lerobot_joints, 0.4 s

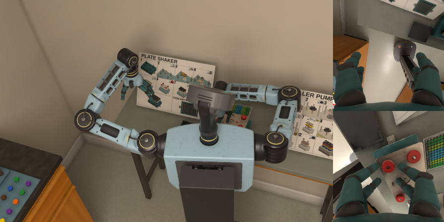R joints 85 22 -96 100 -96 83 -66, 425 -22 104, 0 0 -100, 81 -59 0, 39, tips 18 -28 131, 19 27 132, -19 24 130, -19 -25 130. L joints 112 77 -81 112 -73 116 -50, 379 347 345, 0 0 -100, 0 -100 0, 112, tips 19 66 131, 19 -66 131, -19 -66 131, -19 66 131. Torso joints 777. Base. Camera -830 -96 1638, 64 17 -75, 12 -99 -12
{"right_j1.pos": 84.7, "right_j2.pos": 22.0, "right_j3.pos": -95.6, "right_j4.pos": 99.6, "right_j5.pos": -96.2, "right_j6.pos": 83.5, "right_j7.pos": -65.6, "right_grip.pos": 35, "right_thumb_x.pos": 18.4, "right_thumb_y.pos": -27.7, "right_thumb_z.pos": 131.5, "right_index_x.pos": 18.6, "right_index_y.pos": 27.3, "right_index_z.pos": 131.5, "right_middle_x.pos": -18.6, "right_middle_y.pos": 24.4, "right_middle_z.pos": 130.3, "right_ring_x.pos": -18.6, "right_ring_y.pos": -24.6, "right_ring_z.pos": 130.4, "left_j1.pos": 112.1, "left_j2.pos": 77.3, "left_j3.pos": -81.4, "left_j4.pos": 112.5, "left_j5.pos": -72.7, "left_j6.pos": 115.5, "left_j7.pos": -50.5, "left_grip.pos": 100, "left_thumb_x.pos": 18.6, "left_thumb_y.pos": 66.1, "left_thumb_z.pos": 131.0, "left_index_x.pos": 18.6, "left_index_y.pos": -66.1, "left_index_z.pos": 131.0, "left_middle_x.pos": -18.6, "left_middle_y.pos": -66.1, "left_middle_z.pos": 131.0, "left_ring_x.pos": -18.6, "left_ring_y.pos": 66.1, "left_ring_z.pos": 131.0, "t1.pos": 777.4, "forward.pos": 0.0, "left.pos": 0.0, "turn_left.pos": 0.0}

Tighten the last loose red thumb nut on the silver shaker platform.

{"right_j1.pos": 84.8, "right_j2.pos": 20.8, "right_j3.pos": -95.5, "right_j4.pos": 98.1, "right_j5.pos": -95.9, "right_j6.pos": 83.6, "right_j7.pos": -68.4, "right_grip.pos": 28, "right_thumb_x.pos": 18.4, "right_thumb_y.pos": -23.2, "right_thumb_z.pos": 130.0, "right_index_x.pos": 18.6, "right_index_y.pos": 21.6, "right_index_z.pos": 130.0, "right_middle_x.pos": -18.6, "right_middle_y.pos": 21.4, "right_middle_z.pos": 129.7, "right_ring_x.pos": -18.6, "right_ring_y.pos": -21.6, "right_ring_z.pos": 129.5, "left_j1.pos": 112.1, "left_j2.pos": 77.3, "left_j3.pos": -81.5, "left_j4.pos": 112.5, "left_j5.pos": -72.8, "left_j6.pos": 115.5, "left_j7.pos": -50.5, "left_grip.pos": 100, "left_thumb_x.pos": 18.6, "left_thumb_y.pos": 66.1, "left_thumb_z.pos": 131.0, "left_index_x.pos": 18.6, "left_index_y.pos": -66.1, "left_index_z.pos": 131.0, "left_middle_x.pos": -18.6, "left_middle_y.pos": -66.1, "left_middle_z.pos": 131.0, "left_ring_x.pos": -18.6, "left_ring_y.pos": 66.1, "left_ring_z.pos": 131.0, "t1.pos": 777.4, "forward.pos": 0.0, "left.pos": -0.2, "turn_left.pos": 0.0}
